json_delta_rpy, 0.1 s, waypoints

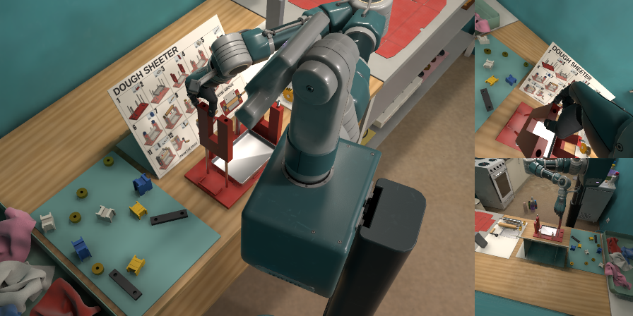R 385 -290 288, -13 4 -99, 95 -28 -14, 17, tips 16 24 124, 16 67 125, 6 45 63, -10 43 56, -22 42 51. Base. Camera -39 460 1220, 25 -55 -80, -91 -41 0

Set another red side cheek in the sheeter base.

{"arm": {"position": {"x": -0.9, "y": 0.4, "z": -7.9}, "rotation": {"roll": 0.1, "pitch": 0.6, "yaw": 0.2}, "grip": 0.02, "thumb": {"thumb_x": 4.2, "thumb_y": 38.8, "thumb_z": -16.9}, "index": {"index_x": 5.0, "index_y": -35.4, "index_z": -16.2}, "middle": {"middle_x": 0.0, "middle_y": -0.9, "middle_z": 0.4}, "ring": {"ring_x": -0.1, "ring_y": 0.2, "ring_z": -0.1}, "little": {"little_x": 0.4, "little_y": 0.0, "little_z": -0.1}}, "base": {"forward": -0.2, "left": -0.6, "turn_left": 0.0}}
